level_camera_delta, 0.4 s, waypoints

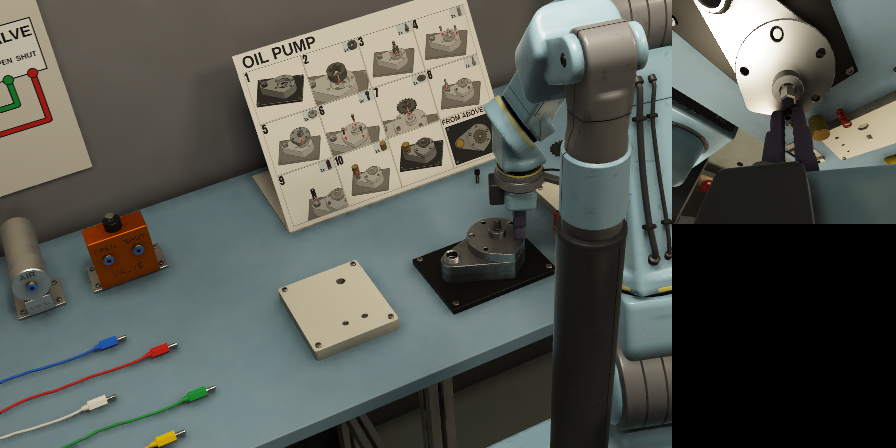R 163 899 1095, 0 100 0, 7 0 100, 8. Camera 972, -7 61 79, 99 12 0

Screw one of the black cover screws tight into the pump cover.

R496500502500600500492
